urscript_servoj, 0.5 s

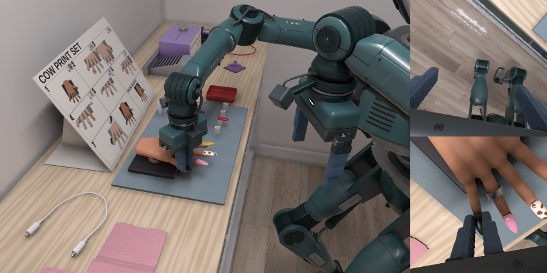R joints 102 10 -108 66 -72 80 -73, 547 -35 72, 0 1 -100, -81 -58 0, 12. L joints 127 52 -92 109 -59 107 -118, 367 219 277, 0 0 -100, 0 -100 0, 110. Torso joints 289. Base. Camera 635 644 666, -16 -78 -60, -98 19 1
servoj([1.7794, 0.1664, -1.8842, 1.1490, -1.2617, 1.4037, -1.2706]) # right
rq_move(228) # right
servoj([2.2121, 0.9039, -1.6118, 1.9048, -1.0299, 1.8660, -2.0655]) # left
rq_move(0) # left
set_torso([0.289])
set_base([0.000, 0.000, 0.0000])

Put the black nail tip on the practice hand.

servoj([1.7728, 0.1650, -1.8870, 1.1472, -1.2645, 1.3989, -1.2713]) # right
rq_move(236) # right
servoj([2.2115, 0.9034, -1.6121, 1.9030, -1.0302, 1.8663, -2.0666]) # left
